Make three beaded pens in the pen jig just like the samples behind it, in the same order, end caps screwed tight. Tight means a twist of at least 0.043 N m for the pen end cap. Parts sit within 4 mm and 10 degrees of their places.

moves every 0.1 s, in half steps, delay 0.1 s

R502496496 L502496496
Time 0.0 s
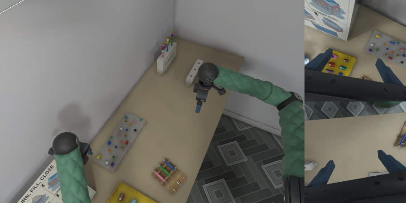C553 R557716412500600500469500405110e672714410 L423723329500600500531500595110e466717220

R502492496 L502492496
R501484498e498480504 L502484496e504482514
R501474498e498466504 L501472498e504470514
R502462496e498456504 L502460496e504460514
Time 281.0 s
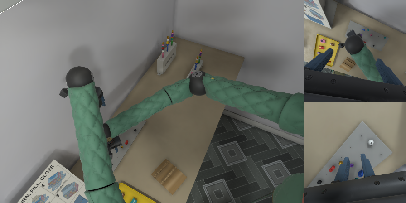C553 R441767363501600500412501452028e556683416 L440678365500600500531500595110e483672256

R463520451499488502500
R480520474500492500500
R493512492
R498502495
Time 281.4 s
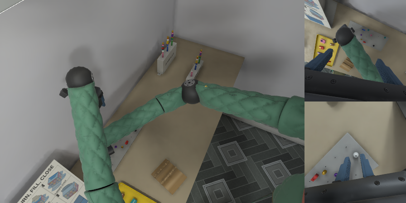C553 R434772354501600500416501445026e547686406 L440678365500600500531500595110e483672257

hold
hold
hold
hold
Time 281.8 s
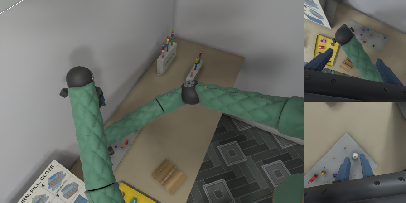C553 R434772354501600500416501445026e546686405 L441678365500600500531500595110e483672257

hold
hold
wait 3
R503498499
hold
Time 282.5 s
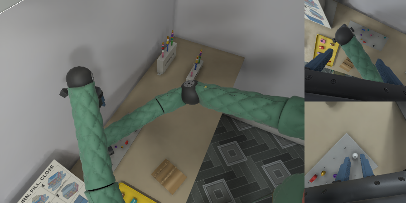C553 R434772354501600500416501445026e546686405 L441678365500600500531500595110e483672257

hold
hold
R501506498
R501516498
R501520498
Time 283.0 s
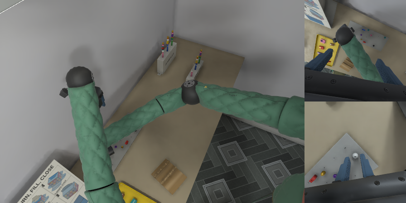C553 R434773354501600500416501446026e547687405 L441678365500600500531500595110e483672257

R501518498
R504510497
R502502496
R501498498
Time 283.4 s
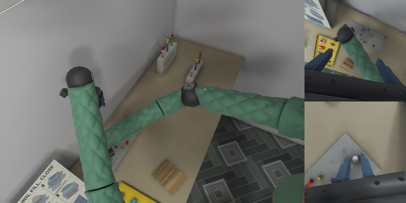C553 R434777354501600500416501445026e547689404 L440678365500600500531500595110e483672257

hold
R502496496500500500486
R502496496
hold
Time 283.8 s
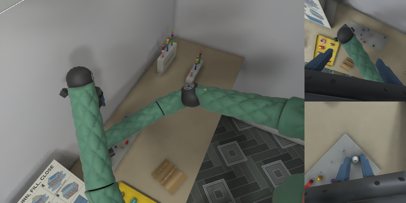C553 R434778354501600500416501445025e547689403 L441678365500600500531500595110e483672257

hold
R501492498
R501474498
R501456498
